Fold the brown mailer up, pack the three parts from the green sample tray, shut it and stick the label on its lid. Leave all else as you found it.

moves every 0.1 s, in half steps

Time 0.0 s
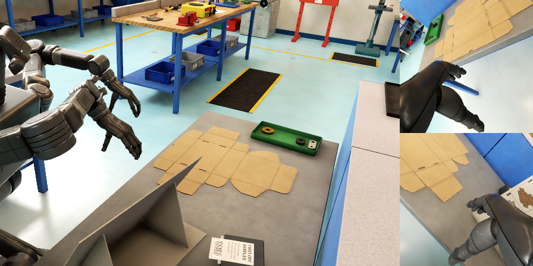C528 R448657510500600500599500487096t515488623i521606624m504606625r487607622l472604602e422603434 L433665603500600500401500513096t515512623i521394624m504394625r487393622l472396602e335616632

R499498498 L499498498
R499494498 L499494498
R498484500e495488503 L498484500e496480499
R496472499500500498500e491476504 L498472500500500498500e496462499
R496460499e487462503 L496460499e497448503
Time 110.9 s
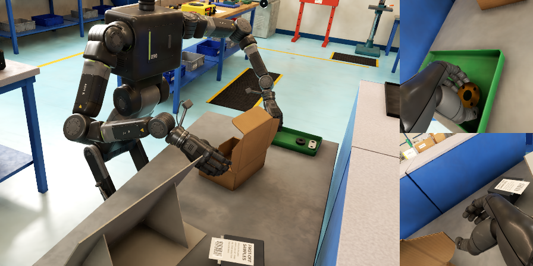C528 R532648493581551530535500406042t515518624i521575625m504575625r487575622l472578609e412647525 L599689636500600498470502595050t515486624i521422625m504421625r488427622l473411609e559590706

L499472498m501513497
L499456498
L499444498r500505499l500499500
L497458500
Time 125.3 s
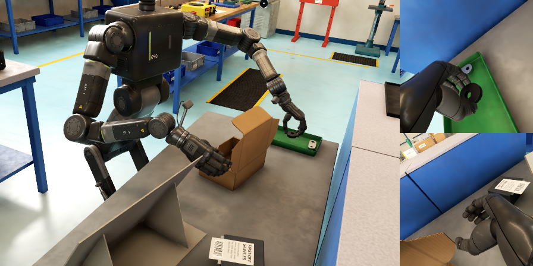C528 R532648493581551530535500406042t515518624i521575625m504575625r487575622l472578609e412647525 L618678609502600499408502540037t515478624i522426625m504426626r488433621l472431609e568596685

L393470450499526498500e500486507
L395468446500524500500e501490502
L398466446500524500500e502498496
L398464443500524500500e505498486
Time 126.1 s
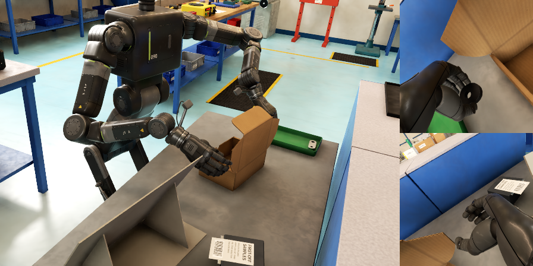C528 R532648493581551530535500406042t515518624i521575625m504575625r487575622l472578609e412647525 L579666586503600498427503568037t515478624i522426625m504426626r488433621l472431609e570595680

L406482430501526502500
L408490426500526500500e511510427
L410502422500528500500e509512421
L414516422500528500500e503518413
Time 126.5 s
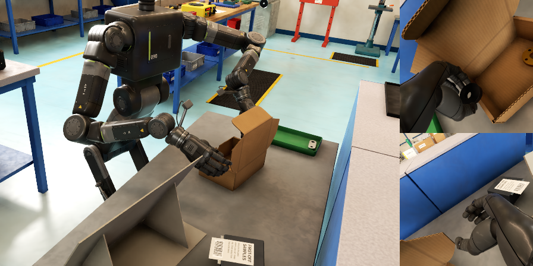C528 R532648493581551530535500406042t515518624i521575625m504575625r487575622l472578609e412647525 L561666571502600498440503580037t515478624i522426625m504426626r488433621l472431609e572597666

L421532424500528503500t504470490i498519495e494528415
L426546423500526503500e487538415
L438560426498524501500e480542420
L447572432500524500500e476546423
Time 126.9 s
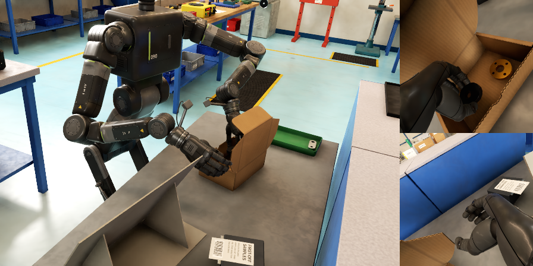C528 R532648493581551530535500406042t515518624i521575625m504575625r487575622l472578609e412647525 L547676556501600498455502589037t517478624i521426625m504426626r488433621l472431609e570604649

L463572450500518500500e476542443
L481562474498510501500e480538470
L495544494e487526492
L501528504
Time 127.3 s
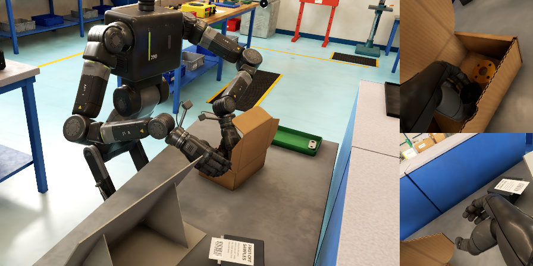C528 R532648492581551530535500406042t515518624i521575625m504575625r487575622l472578609e412647525 L543688551500600498462502592037t517478624i521426625m504427626r488433621l472431609e566611642

L501514504t501485496i500510498m500506498
Lt500499500i500501500m500501500
Lt500501500i500499500m500499500r500499500l500499500
Lt500501500i500498500m500498500r500498500l500498500
Lt500501500i500498500m500497500r500497500l500497500
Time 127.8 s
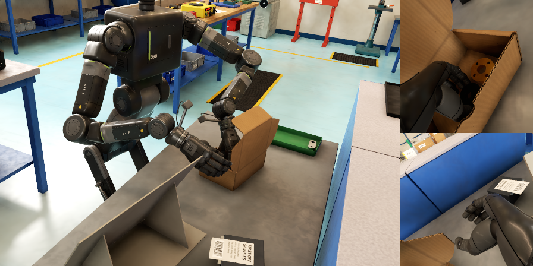C528 R532648492581551530535500406042t515518624i521575625m504575625r487575622l472578609e412647525 L544689551500600498461502592042t517481624i521424626m504425626r488432621l472430609e565612642

Lt500502500i500497500m500497500r500496500l500496500
Lt500509500i500492500m500493500r500489500l501490500
Lt499507500i500494500m500495500r500488500l500488500
Lt499505500i500498500
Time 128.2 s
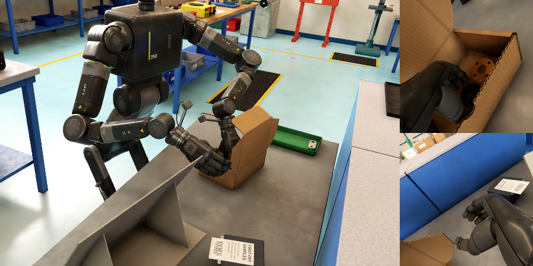C528 R532648493581551530535500406042t515518624i521575625m504575625r487575622l472578609e412647525 L544689551500600498461502592055t516488625i521417626m504419626r488420622l472419609e565612642

Lt499501500
hold
Lt499499500
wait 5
L501498502
hold
hold
L500498503
hold
L500486503
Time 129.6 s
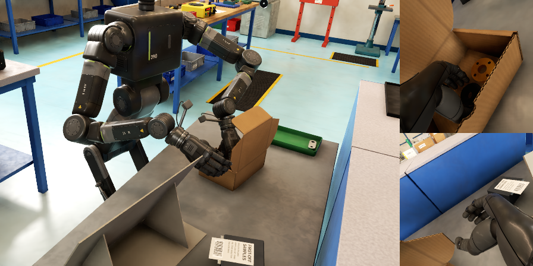C528 R532648493581551530535500406042t515518624i521575625m504575625r487575622l472578609e412647525 L544689551500600498461502592054t515488625i521419626m504419626r487418621l472416609e565612642

L500464503
L511440514499492498500t500495500i500505500m500505500r500505500l500505500
L527424540499478496500t500492499i500504499m500503499e522464536
L546422563499466496500t500498500i500502500r500502500l500501500e524460557
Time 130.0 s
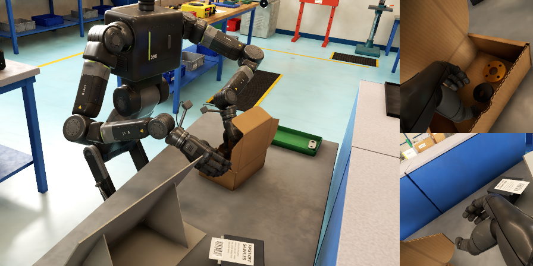C528 R532648492581551530535500406042t515518624i521575625m504575625r487575622l472578609e412647525 L547678555503600498453503588045t515482624i521423625m504422625r488422622l472421609e568608646

L562428574498462494500t500497500i500502500m500502500r500502500l500501500e521464569
L570442578498462494500t501488498i500507499m500505499r500501500e514470569
L577454580498462494500t500497500i500502500m500501500e510474574
L584466580498462494500t500502500e505478574
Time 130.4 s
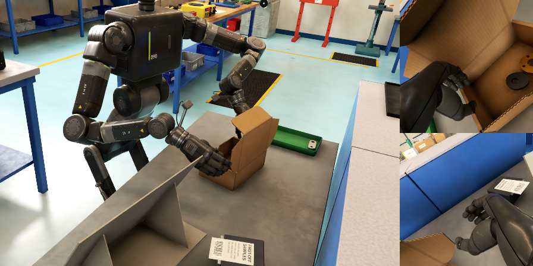C528 R532648493581551530535500406042t515518624i521575625m504575625r487575622l472578609e412647525 L562667570507600497432507573036t515476624i521426625m504425625r488423622l472421609e571601660

L586478578500462493500m500498501e501484572
L589484576498464491500e497484567
L590492575498466491500e494488559
L594498573498466491500t500501500e493488555
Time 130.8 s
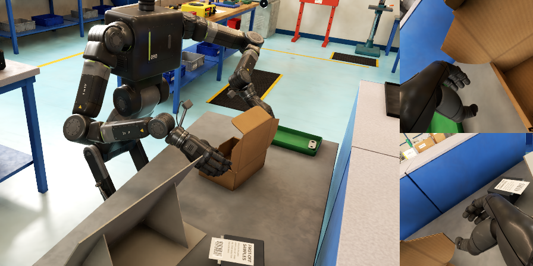C528 R532648493581551530535500406042t515518624i521575625m504575625r487575622l472578609e412647525 L580664585513599498417512555043t515482624i521424625m504423626r488423622l472421609e571598673

L595504571498466491500
L596508569499466488500
L596512566499468488500
L597514560497468490500e494500522
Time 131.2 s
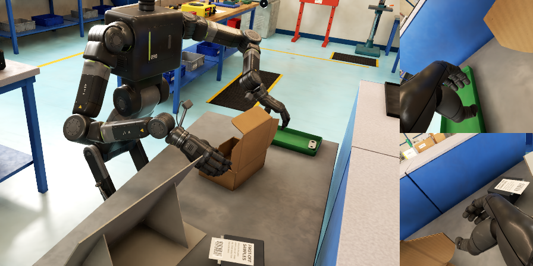C528 R532648493581551530535500406042t515518624i521575625m504575625r487575622l472578609e412647525 L599666598520598501408518535044t515483624i521424625m504423626r488423622l472421609e569598682

L598516559497466490500e497500512
L602518554497466490500e498506501
L603522551496464488500e498514491
L604524543496464488500e502518476
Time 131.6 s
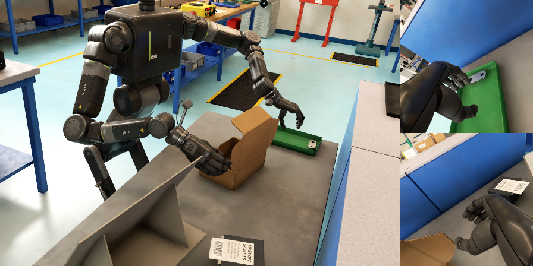C528 R532648493581551530535500406042t515518624i521575625m504575625r487575622l472578609e412647525 L620671609526597504404525511044t515483624i521424625m504423626r488423622l472421609e568599683

L605526537496464488500e504522462
L603526528496462488500e505526449
L601524519496462485500e504530432
L599524506496462485500e502536412
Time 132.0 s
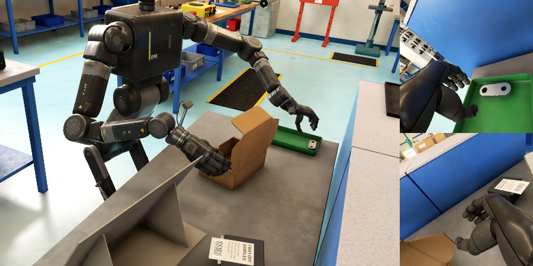C528 R532648493581551530535500406042t515518624i521575625m504575625r487575622l472578609e412647525 L641676615532594509407533486044t515483624i521424625m504423626r488423622l472421609e569604673

L594522493495460486500e497538388
L570514488494468489500
L534506489
L508500497499494496500
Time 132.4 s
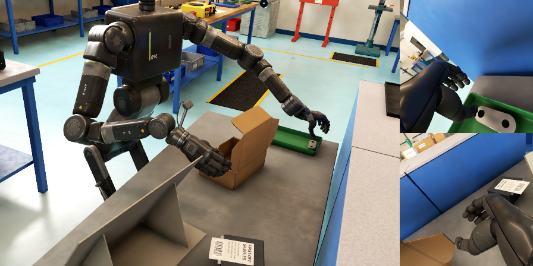C528 R532648492581551530535500406042t515518624i521575625m504575625r487575622l472578609e412647525 L653679613535593512412537469044t515483624i521424625m504423626r488423622l472421609e568609656

hold
hold
hold
hold
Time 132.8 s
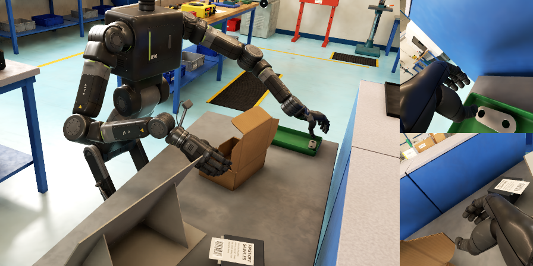C528 R532648493581551530535500406042t515518624i521575625m504575625r487575622l472578609e412647525 L653679614536593512413538469044t515483624i521424625m504423626r488423622l472421609e568610655

L498498497
L496498495
hold
hold
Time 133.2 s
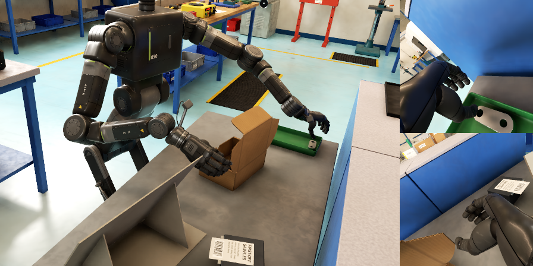C528 R532648493581551530535500406042t515518624i521575625m504575625r487575622l472578609e412647525 L653679613536593512413538469044t515483624i521424625m504423626r488423622l472421609e568610655

hold
L502512506500502500500
L507524510501502502500
L504530509
L500520503
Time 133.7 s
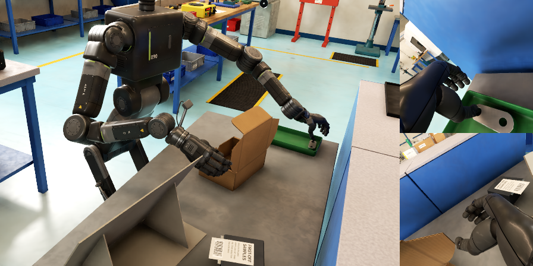C528 R532648493581551530535500406042t515518624i521575625m504575625r487575622l472578609e412647525 L654683614535593513412537470044t515483624i521424625m504423626r488423622l472421609e567612653

L484512499
L470502500
L461498501
L460498500
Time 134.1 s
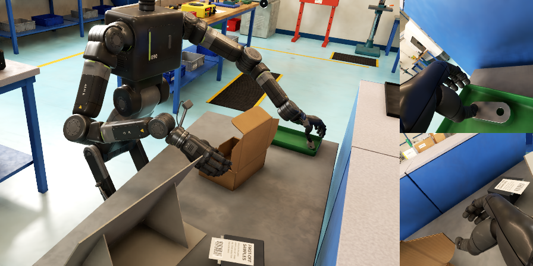C528 R532648493581551530535500406042t515518624i521575625m504575625r487575622l472578609e412647525 L649685614535593513412537470043t515482624i521424625m504423626r488423622l472421609e567613656

L460498500
L463496500
L478486501
L494474499498500501500e508480511
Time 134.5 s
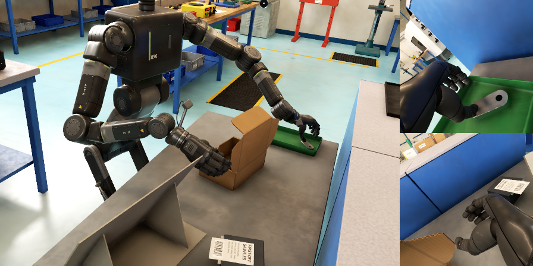C528 R532648493581551530535500406042t515518624i521575625m504575625r487575622l472578609e412647525 L643684614535593513412537470043t515482624i521424625m504423626r488423622l472421609e567612660

L497476490495500514500
L492488479492502526500
L487496472489502533500
L489498471488502534500
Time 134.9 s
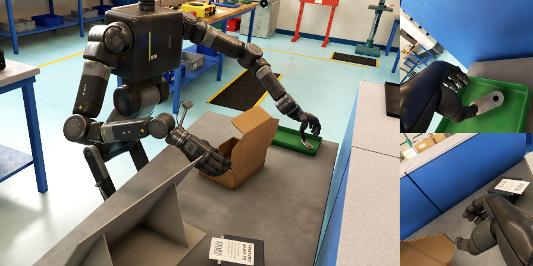C528 R532648493581551530535500406042t515518624i521575625m504575625r487575622l472578609e412647525 L641682610522597508408524469044t515482624i521424625m504423626r488423622l472421609e569609660

L489498471488502534500
L488498474488502531500
L492496483493502520500
L495496494
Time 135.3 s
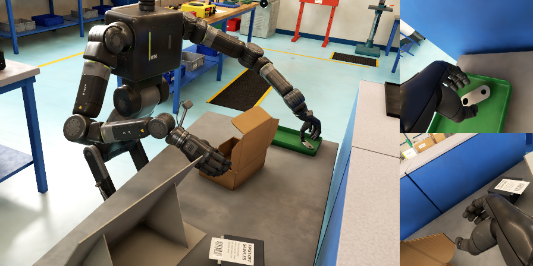C528 R532648493581551530535500406042t515518624i521575625m504575625r487575622l472578609e412647525 L639682605502600501405503469044t515482624i521424625m504423626r488423622l472421609e569608657

hold
hold
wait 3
L498498504
hold
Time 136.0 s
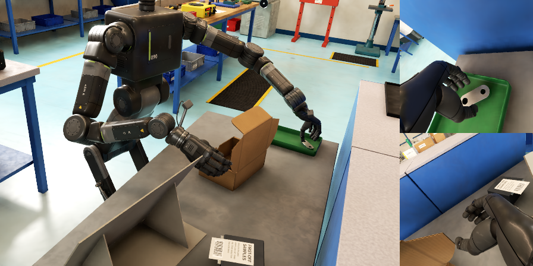C528 R532648493581551530535500406042t515518624i521575625m504575625r487575622l472578609e412647525 L639682605502600501405502469044t515482624i521424625m504423626r488423622l472421609e569607658

hold
hold
L502510503500506500500
L504524505500510500500
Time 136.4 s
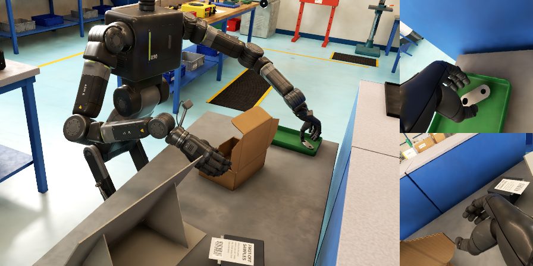C528 R532648493581551530535500406042t515518624i521575625m504575625r487575622l472578609e412647525 L639684605502600501404502472044t515482624i521424625m504423626r488423622l472421609e569608658

L501534504500510500500
L500532503
L498520501
hold
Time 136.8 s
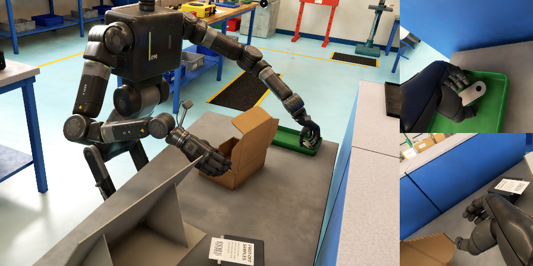C528 R532648493581551530535500406042t515518624i521575625m504575625r487575622l472578609e412647525 L639689606502600501403502475044t515482624i521424625m504423626r488423622l472421609e568611657

hold
Lt500498500i500503500m500503500r500503500l501503500
L498498501t500495500i500505500m500505500r500505500l501505500
Li500505500m500505500r500505500
Lt500496500i500505500m500506500r500505500l500504500
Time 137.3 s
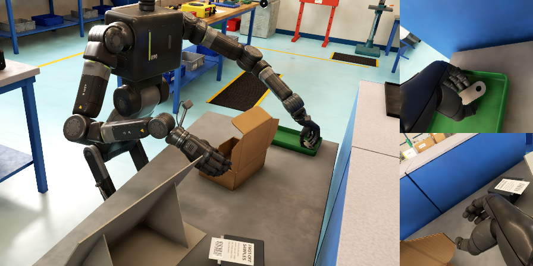C528 R532648493581551530535500406042t515518624i521575625m504575625r487575622l472578609e412647525 L639689606502600501403502475035t515478624i521429625m504428626r488428622l473426609e568611657

Lt500496500i500505500m500506500r500505500l500504500
Li500505500m500506500r500505500l500504500
Lt500496500i500505500m500506500r500505500l500505500
Lt500496499i500503499m500502499r500506500l500506500
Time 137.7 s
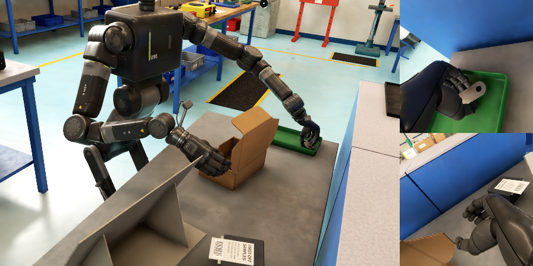C528 R532648493581551530535500406042t515518624i521575625m504575625r487575622l472578609e412647525 L639689606502600501403502475029t515477625i521433626m504434626r488434622l473431609e568611657

Lt501483496i500508498m500504498l500506500
Lt502472491i499513496m501506497r500503499
L498496501t503469489i499515495m501507497r500504499
L498486501t502469489i499517495m501509497r500505498l500502500
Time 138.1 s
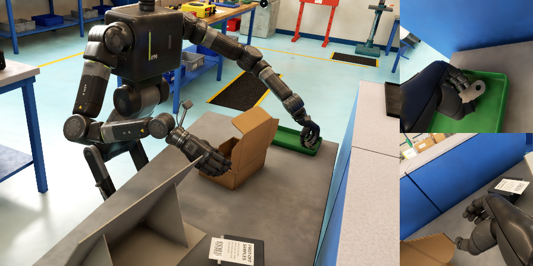C528 R532648493581551530535500406042t515518624i521575625m504575625r487575622l472578609e412647525 L639689606502600501403502475025t516474624i520433625m504434625r487435622l473436609e568611657

L498472501m500509497l500502500
L498454501i500518494
L498446501r501504499e510470517
L498460501
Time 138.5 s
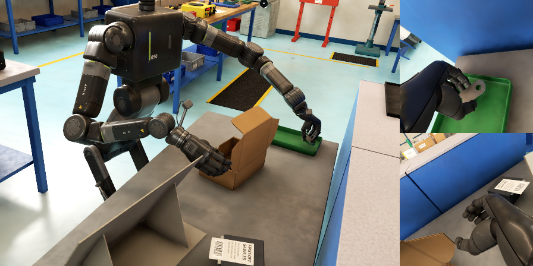C528 R532648493581551530535500406042t515518624i521575625m504575625r487575622l472578609e412647525 L639681606502600500403502475025t516474624i521434625m504434625r487436622l473438609e569607660

L498480501
L497496500
hold
Lt500470489
L483504518500504497500
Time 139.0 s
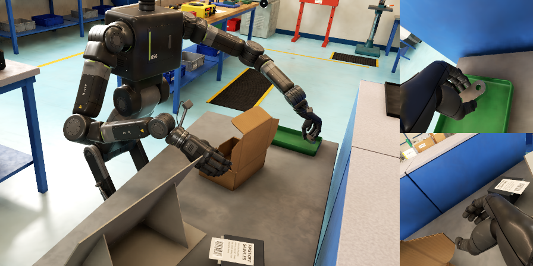C528 R532648493581551530535500406042t515518624i521575625m504575625r487575622l472578609e412647525 L639680606502600501403502475025t516474624i521434625m504434625r488435622l473438609e570606660

L458514551504514492500
L427518569506522485500
L402508560508526484500
L390492527509526486500e486488575
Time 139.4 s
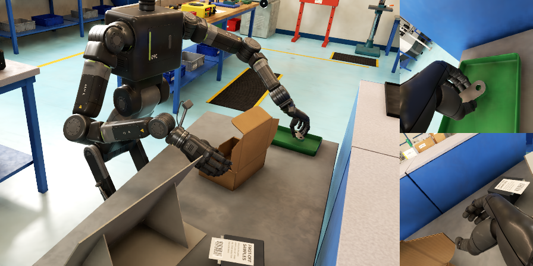C528 R532648493581551530535500406042t515518624i521575625m504575625r487575622l472578609e412647525 L627683616510599504401511487025t516474624i521434625m504434625r487435622l473438609e568606678

L390478492510524487500e493490538
L394466461510520490500e501494504
L400460442510516493500e506502481
L408458429508514494500e510504460
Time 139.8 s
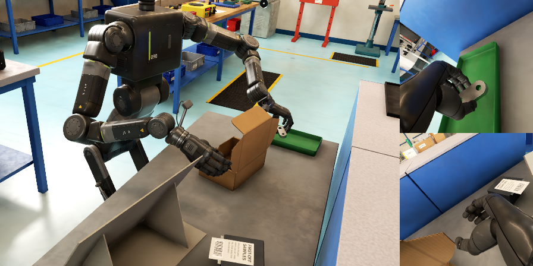C528 R532648493581551530535500406042t515518624i521575625m504575625r487575622l472578609e412647525 L607678612519598508402519502025t516474624i521434625m504434625r487435622l473438609e567604682

L413458423508512497500e511508444
L418460419507512500500t499470489e512508432
L421462414506512501500e510508426
L424464412504512502500e506508418
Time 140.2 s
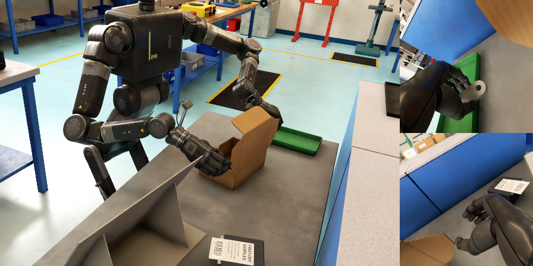C528 R532648493581551530535500406042t515518624i521575625m504575625r487575622l472578609e412647525 L591670596521597511403520511025t515474624i521434625m504434625r487435622l473438609e569606669

L426466410504512502500e502508412
L429472411504512505500e498508410
L430478410502512506500e492508409
L431488407500514507500e486510411
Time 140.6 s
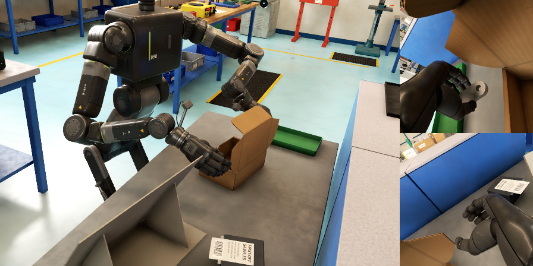C528 R532648493581551530535500406042t515518624i521575625m504575625r487575622l472578609e412647525 L577665578519597511403517519025t515474624i521434625m504434625r487435622l473438609e569608652

L433498406499518508500e481510414
L434518412497522512500
L439540421493524518500
L448566439490528520500
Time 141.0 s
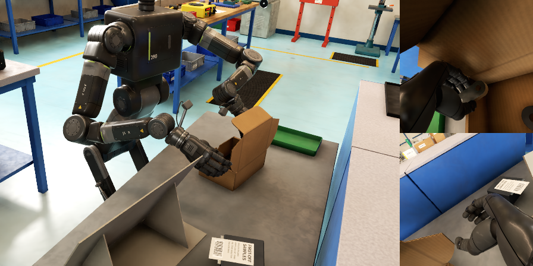C528 R532648492581551530535500406042t515518624i521575625m504575625r487575622l472578609e412647525 L564668560513599508406510532025t515474624i521434625m504434625r487435622l473438609e565611638

L461588464487530522500e484538509
L479590488489524518500e489534523
L493574500491514512500e491528519
L498550504e492520509
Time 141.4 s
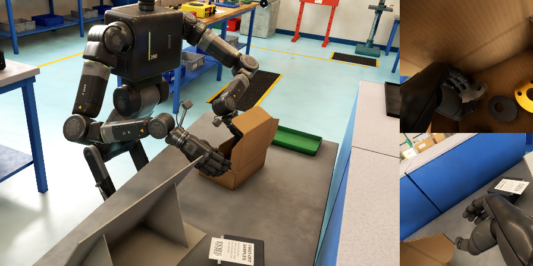C528 R532648493581551530535500406042t515518624i521575625m504575625r487575622l472578609e412647525 L558685555501600500411501546025t515474624i521434625m504434625r487435622l473438609e562618639

L500530503
L498516501t499484496i500509498m500504499r500503499
Lt501500500i500501500m500501500r500501500
Lt500501500i500499500m500499500r500499500l500499500
